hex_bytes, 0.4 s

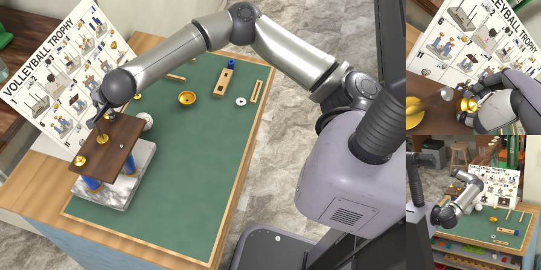R -247 689 534, 0 100 1, -68 -1 73, 18, tips 11 23 104, 19 52 105, 5 54 105, -8 36 47. Base. Camera 866, 0 83 56, 100 1 0

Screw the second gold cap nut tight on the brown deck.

8077F87FF7F680491FF6F800800800800800800800800800800800800800800800
